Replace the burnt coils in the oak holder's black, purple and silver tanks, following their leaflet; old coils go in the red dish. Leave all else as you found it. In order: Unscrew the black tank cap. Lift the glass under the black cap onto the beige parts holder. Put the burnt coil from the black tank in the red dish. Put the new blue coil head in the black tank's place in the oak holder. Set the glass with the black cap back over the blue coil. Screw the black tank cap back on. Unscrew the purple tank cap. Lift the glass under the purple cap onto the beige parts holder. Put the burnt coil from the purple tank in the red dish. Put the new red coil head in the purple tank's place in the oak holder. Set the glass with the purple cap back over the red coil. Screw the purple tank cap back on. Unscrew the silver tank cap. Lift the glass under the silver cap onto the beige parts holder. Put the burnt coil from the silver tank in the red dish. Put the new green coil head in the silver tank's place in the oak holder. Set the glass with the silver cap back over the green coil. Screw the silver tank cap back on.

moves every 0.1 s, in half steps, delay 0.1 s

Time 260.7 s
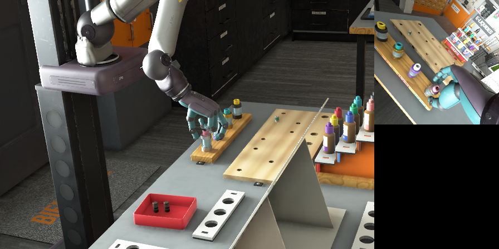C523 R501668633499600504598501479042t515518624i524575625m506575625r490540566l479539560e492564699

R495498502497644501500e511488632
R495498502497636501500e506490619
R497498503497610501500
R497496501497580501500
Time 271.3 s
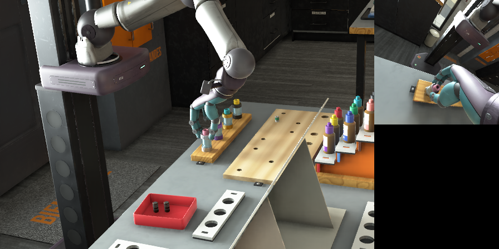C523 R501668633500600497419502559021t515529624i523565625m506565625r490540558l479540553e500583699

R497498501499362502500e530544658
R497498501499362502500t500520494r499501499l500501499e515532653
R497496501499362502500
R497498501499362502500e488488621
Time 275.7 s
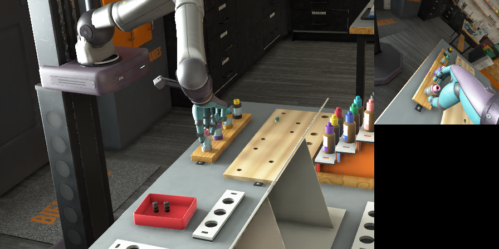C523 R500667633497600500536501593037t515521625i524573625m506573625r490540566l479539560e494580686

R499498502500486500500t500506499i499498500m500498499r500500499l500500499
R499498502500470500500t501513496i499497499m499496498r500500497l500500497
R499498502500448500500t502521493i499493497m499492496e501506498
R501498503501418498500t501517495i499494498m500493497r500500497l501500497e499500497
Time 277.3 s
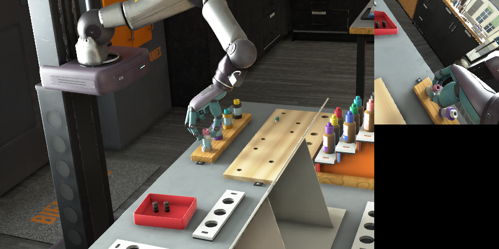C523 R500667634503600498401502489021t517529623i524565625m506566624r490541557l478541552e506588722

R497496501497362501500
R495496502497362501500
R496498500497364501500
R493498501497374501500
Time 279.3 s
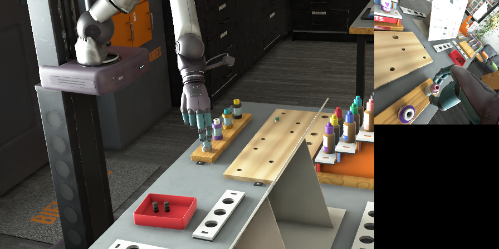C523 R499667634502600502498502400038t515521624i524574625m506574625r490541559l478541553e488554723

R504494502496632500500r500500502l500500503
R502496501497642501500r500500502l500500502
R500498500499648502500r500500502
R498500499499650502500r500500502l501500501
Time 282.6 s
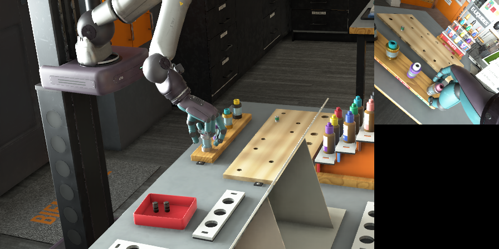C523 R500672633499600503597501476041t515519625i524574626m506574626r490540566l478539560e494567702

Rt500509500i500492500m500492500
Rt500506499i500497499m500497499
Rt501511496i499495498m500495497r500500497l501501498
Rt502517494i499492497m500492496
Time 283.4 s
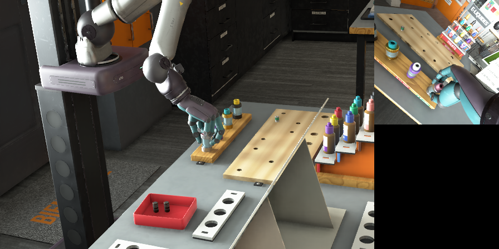C523 R500672633499600503597501476020t515529624i524564625m506565625r490540561l479539556e494567702

hold
Rr500501497l500501498
R497498501
R497494501r500501498l500501498
R497490501
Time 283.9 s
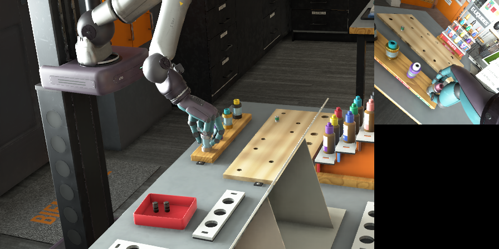C523 R500671633499600503597501476020t515529624i524564625m506565625r490541558l479540553e494567702

R497486501
R497486501r499501499l500501499
R497488501
hold
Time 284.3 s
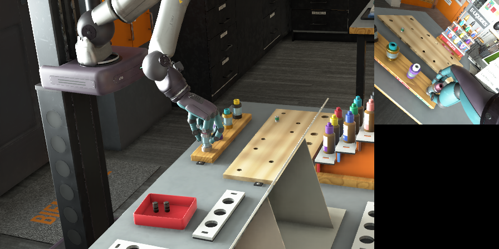C523 R500670634499600503597501476020t515529624i524564625m506565625r490542557l478541552e494566702

R498496499r500502499
hold
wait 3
R500476500
R507458499
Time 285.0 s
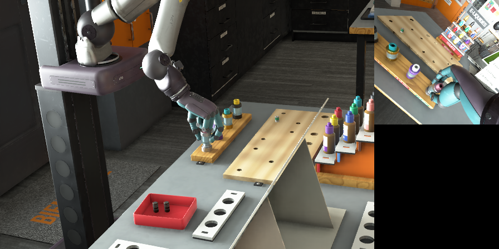C523 R500669633499600503597501476020t515529624i524564625m506565625r490543556l478542551e493565703

R535454489498498499500
R568470480e507506514
R601494470500494500500e520530504
R615516468500494500500e527548493
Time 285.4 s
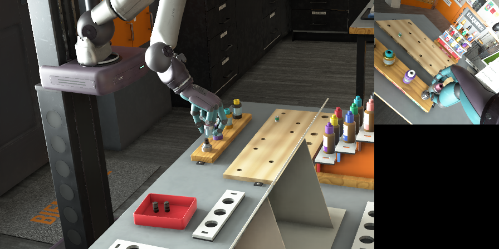C523 R504664632499600503597501476020t515529624i524564625m506565625r490543556l478542551e492563705

R610530468500494500500e527554484
R594540472e525556478
R571546477501496498500e521552478
R550548485
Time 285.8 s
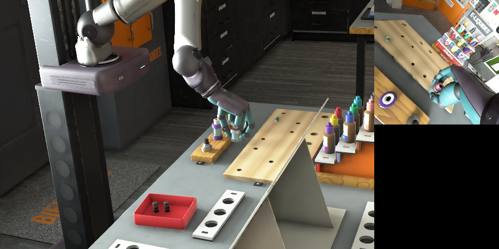C523 R522667627499600503598502479020t515529624i524564625m506565625r490543556l478542551e496570703

R530544491
R513536495
R503522499498500499500
hold
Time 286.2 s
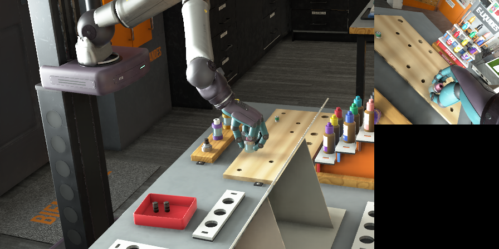C523 R528675625499600503598502481020t515529624i524564625m506565625r490543556l478542551e499578700

hold
hold
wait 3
Rt501507498i499496499m500496498
R498498499t500499500i500499500m500499500
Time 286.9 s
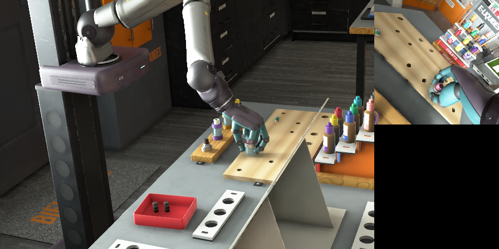C523 R528676625499600503598501481020t515529624i524564625m506565625r490543556l478542551e499578700

Rt500498500i500502500m500502500
R498494499t500497500i500504500m500505500
R498476499t500493500i500508500m500509500r500499502l500499501
R496454498i500507500r500496504l500500503
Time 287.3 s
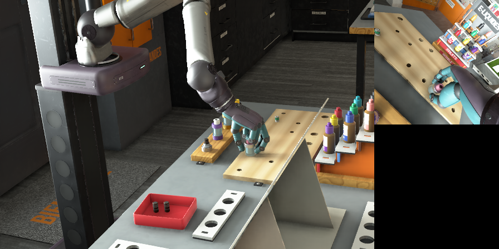C523 R528676625499600503598501481025t515526624i524567625m506567625r490543556l478542551e499578700

R496432500m500504500r500499505l500499504
R486426502500502500500r500499503
R457436514500512500500r500501504l501498504
R421454524500524500500e482450540
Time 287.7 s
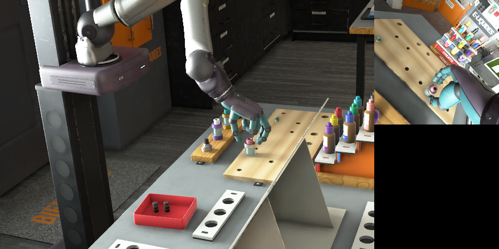C523 R528667625499600502598501481038t515520624i524573625m506574625r490541561l478541555e497573702

R393476533500534500500r500501503l501499503e482452545
R381492537500538500500r500500502e484458541
R384506534502536501500e487468529
R397518531502532501500r500499501l500500501e492480518
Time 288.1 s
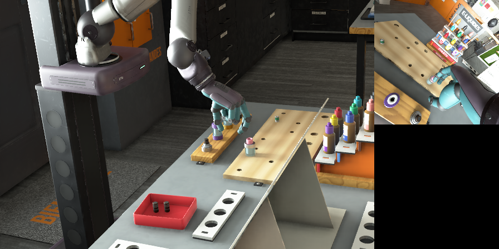C523 R514662629500600502594501466039t515520624i524573625m506574625r490542564l479539559e494565708

R424530523502524501500r500499501e499498506
R450540515
R473544507500508500500
R487540501
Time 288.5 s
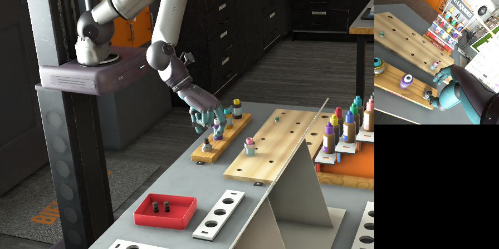C523 R501666633501600503588501452039t515520624i524573625m506574625r490540566l478539560e493563710

R494528499
hold
hold
hold
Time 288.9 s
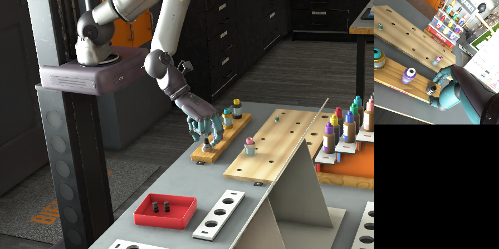C523 R499671633500600503587501451039t515520624i524573625m506574625r490540566l478539560e495566708

hold
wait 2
Rt500511500i499489500m500488500
hold
Rt500511500i500488500m500488500
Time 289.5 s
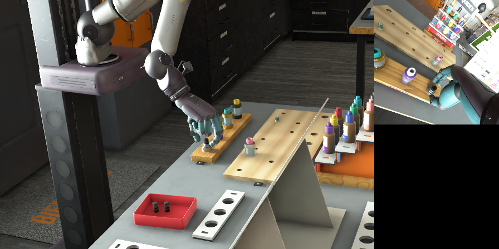C523 R499671633500600503587501451027t515526624i524567625m506567626r490540566l478539560e495566708

Rt500509500i500495500
Rt500502500i500495500m500495500
Rt500503500i500496500
Rt500501499i500499499m500498499
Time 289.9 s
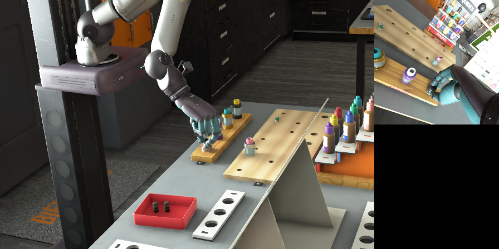C523 R499671633500600503587501451009t515534624i524559626m506558625r490540566l478539560e495566708

Rt501508498i499497499m500496498r500500499l500500498
Rt501513496i499494498m499494497r500500497l501500497
Rt501515495i499492497m499492496
R497490501t501510497i499493498m499493497r500500497l501501497
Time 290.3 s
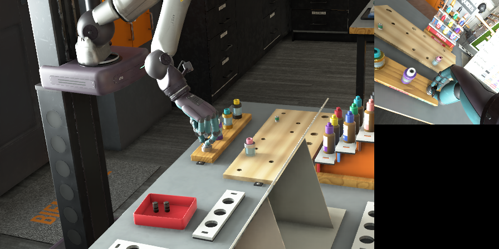C523 R500671633500600503587501451004t515538623i524557625m506557625r490540564l479539558e495566708

R500472500t501507498i499495498m500494498r500500497
R498450495l500500498
R495434482500504500500t501508497i498493498m500497499r500500497l500500498e480466515
R485438454500514500500t501509497l500500498e486478498
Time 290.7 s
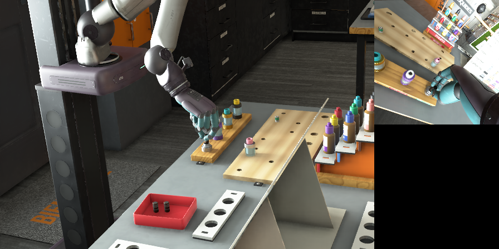C523 R500667633501600503587501451002t515538623i524557625m506554624r490540560l479540555e494564709

R476458417500526500500e495502467
R466482380500536500500r500501498l500501498e502524435
R459500355500542500500e504544412
R457506341500546500500e502554402
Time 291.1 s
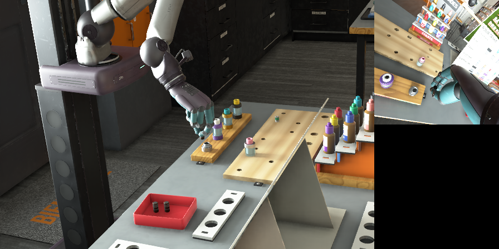C523 R496660620501600503580501440002t515538623i524557625m506554624r490541558l479540552e492562706

R455506335500548500500t502510497i498492497r499501499l500501499e497558403
R455502335500548500500t502511497e491560402
R456502338498548499500t502512496i498491497m500496499r500501499e488564405
R458504343498546499500t502511496r500501499
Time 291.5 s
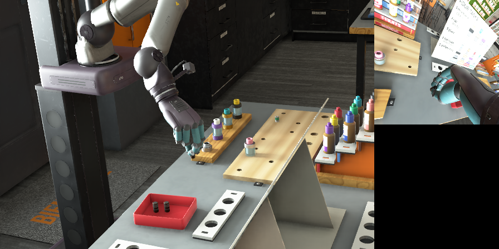C523 R489662594501600504562502421002t515539624i523557625m506554624r490542557l478542551e492571690

R460506349497544501500t501508497i499493497m500497499
R463506361498540499500t501505498i499495498m501499499
R468504376498536499500t501504499m501500500
R476508402498530499500t501503499i499496499m500501500r500500501l501500501
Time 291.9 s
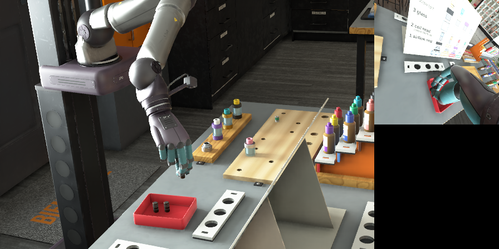C523 R483662571502600503542502409003t515538624i524557625m506554625r490543556l478542551e488581676

R482518428498522499500t501507498i499494498m500499500
R488524458497514501500
R494518480t501506499r500501499
Rt501503499i499496498r499500500
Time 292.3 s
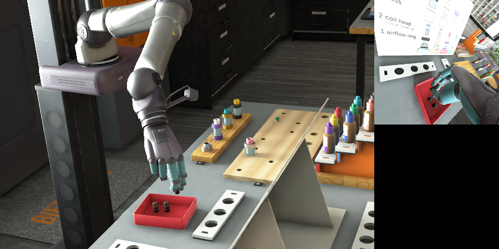C523 R480665559502600503531502405003t515538624i524557625m506555625r490542557l479542552e484589667

Ri499496499m500500499r500500501l500499501
Rt501502499i499497499m500501500r500499502l500499502
Rr500499502
Rt501505499i498495498m500499500
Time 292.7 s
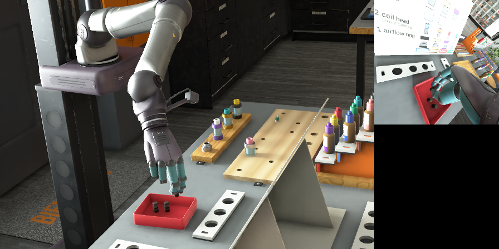C523 R480666559502600502530501405004t515537624i524557625m506555625r490542558l478541553e484590666

Rt501507498i498494498
Rt501508498m500498499r500501498l500501499
Rt501507498l500501498
Rt501506498i499495498r500501498
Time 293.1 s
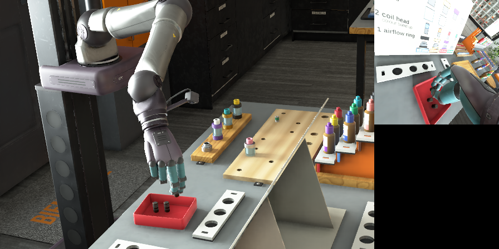C523 R480666559502600502530501405003t515538624i524557625m506555625r490542558l478541553e484590666

Rt501504499m500499500
Ri499496498m500500501r500500501l501500500
R498498504t501504499l501499501
Rt501504499i499496499
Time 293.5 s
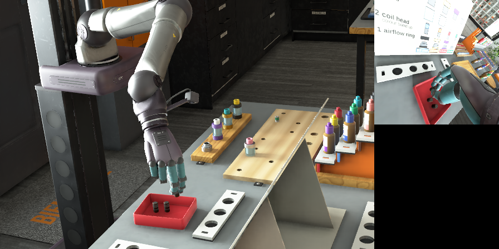C523 R480666559502600502530501405004t515537624i524557625m506555626r490542558l478542552e484590666

Rt501503499i499496499m500500499r500499501l500499502
Rr500499502
hold
hold
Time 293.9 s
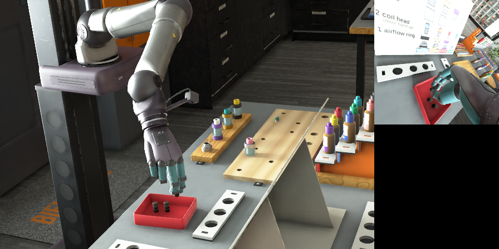C523 R480666559502600502530501405004t515537624i524557625m506555625r490541560l478540554e484590667

R499516502t501507498i499494498m500498500
R497534503r500501498l500501499
R497550503m500498499l501501498
R497552501r500501497
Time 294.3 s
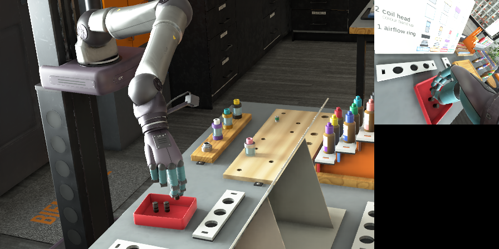C523 R480669559502600502530501405003t515537624i524556625m506555625r490542559l478541553e484591666

R497544501t501505499i499496499m500499500l500500499
R497536501t501504499r499500500
Rr500500501l500500501
Rt501503500i499497499m500500499r500499502
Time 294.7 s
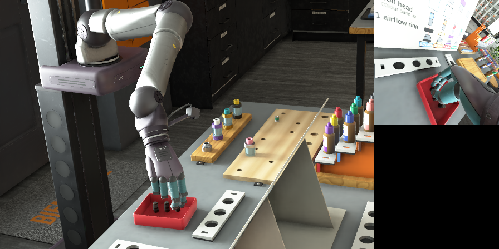C523 R480676559502600502530501405003t515537624i524556626m506555626r490542557l478541552e484595665

Rt501503499r500499502l501499502
Rt501502499
Ri499498499r500500502l500499502
Rm501500500
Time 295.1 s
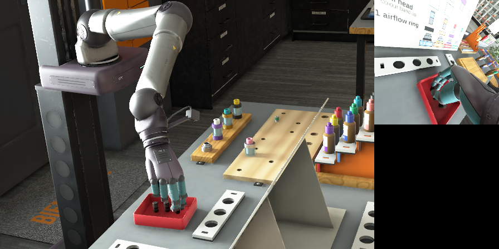C523 R480677559502600502530501405004t515537624i524557626m506555625r490541560l479540554e484595665

Rt501501500i500499500
Rt500500501i500499500m499500500r500500499l500500499
Rt500498500i500502500m499502500
Rt500496500i500504500m500505500
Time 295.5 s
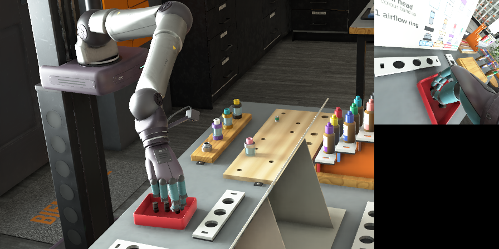C523 R480677559502600502530501405006t515536625i524557626m506555625r490541560l478540555e484595665

R498484504t500491499i500510499m500510500r500500501l501500501
R498462505t500493500i500508500r500500502
R505446528500496500500i500504500m500505501l500500503
R517444569500488500500r500500502e530446555
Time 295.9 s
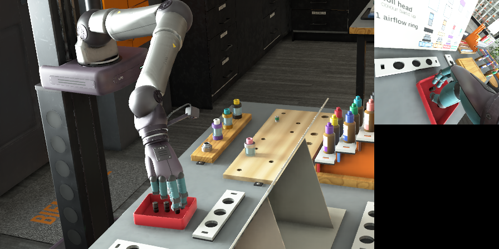C523 R480674559502600502530501405023t515528624i524566625m506565625r490541561l479540555e484594665

R532456610501480498500r500500502l500500502e542432582
R540470642500474500500r500500502l500500502e546428599
R545482660500472500500r500500502e543428611
R547490670500470500500l501500501e537430617
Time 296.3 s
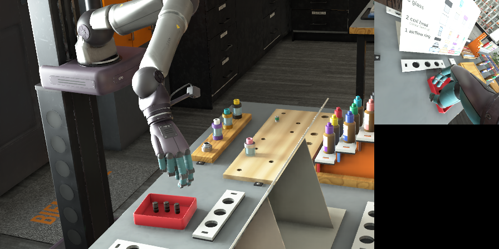C523 R485667575502600502539501408024t515527624i524566625m506566626r490541564l478540558e490584675

R553492675500470500500r500499501e531436623
R562494676502468501500r500499501l501499501e524440627
R572494672502468501500e517448628
R583494664502468501500e512456626
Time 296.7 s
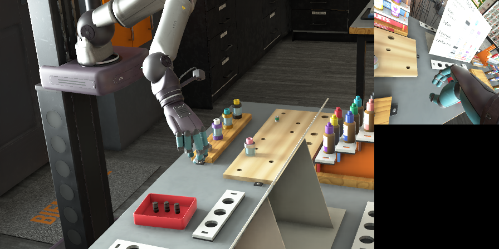C523 R493666602502600501554500416024t515527624i524566625m506566626r490540565l479539560e495574695

R593496655502468501500e505462622
R601496648502468501500e500468618
R609498643503470499500e493474613
R613496640503470499500e490478607
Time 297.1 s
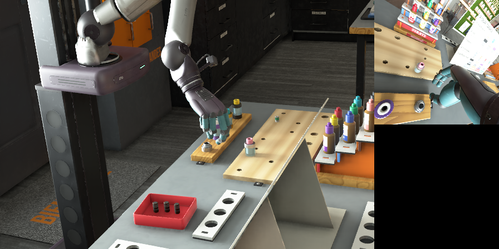C523 R508666626501600502568501426024t515527624i524566625m506566626r490540566l479539560e497567715

R616496637503470499500e486482601
R619494636500468500500e484486596
R618496633500468500500e483490587
R617496631500470500500e483496578
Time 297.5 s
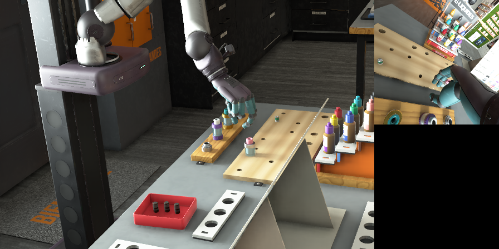C523 R527665648500600503579501438024t515527624i524566625m506566626r490540566l479539560e495564731

R609496623500472500500e483498567
R600496615501474498500e485500559
R584498601501476498500e490504548
R572504585501480498500
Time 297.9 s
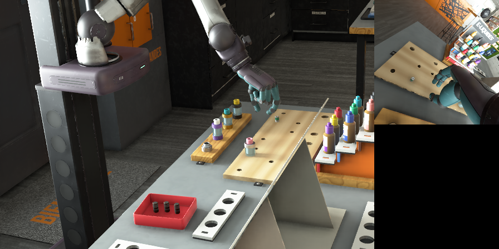C523 R545665667500600503587501451024t515527624i524566625m506566626r490540566l479539560e492563743

R554514561500486500500
R534526537
R516526518500496500500
R506518507
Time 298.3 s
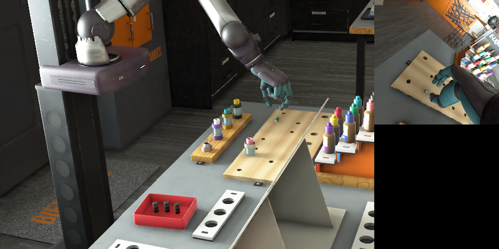C523 R554667677499600502591502458024t515527624i524566625m506566626r490540566l479539560e492565748

hold
R497502501
hold
hold
hold
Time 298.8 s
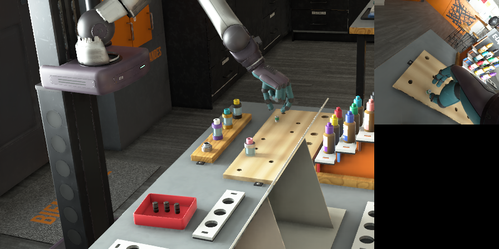C523 R554669678500600502591501459024t515527624i524566625m506566626r490540566l479539560e493566748

hold
hold
hold
R497498497
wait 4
R496510500
R492520503
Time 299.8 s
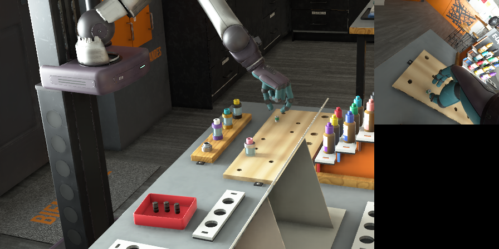C523 R554669677500600502591501459024t515527624i524566625m506566626r490540566l479539560e493566748

R491532505
R492534503
R495530502
R496524500
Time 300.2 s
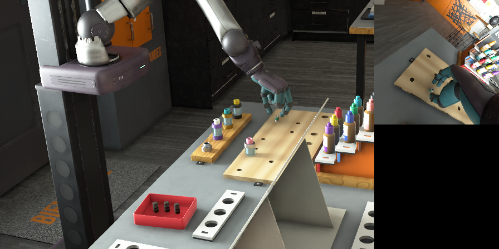C523 R553673678500600503591501459024t515527624i524566625m506566626r490540566l479539560e494569748

R497516501
R498510499
hold
hold
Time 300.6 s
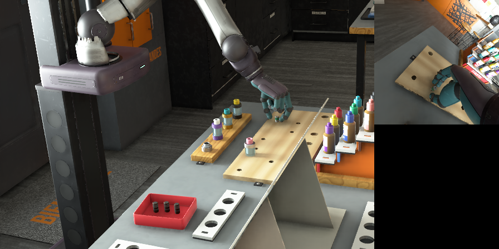C523 R553677678500600503591501459024t515527624i524566625m506566626r490540566l479539560e496571748

hold
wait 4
Rt500505500i500495500m500494500
hold
Rt500505500i500494500m500494500
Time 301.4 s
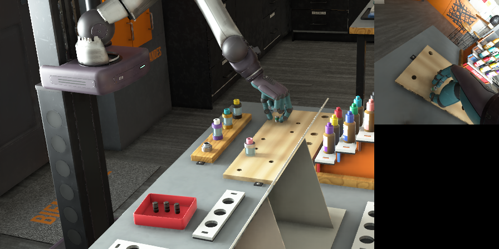C523 R553677678500600502591501459018t515530624i524563626m506563626r490540566l479539560e496571747

Rt500504500i500494500m501495500
Rt500504500
Rt500501499i500498499m500498499
Rt500507498i499496499m499496498r500500499l500501499
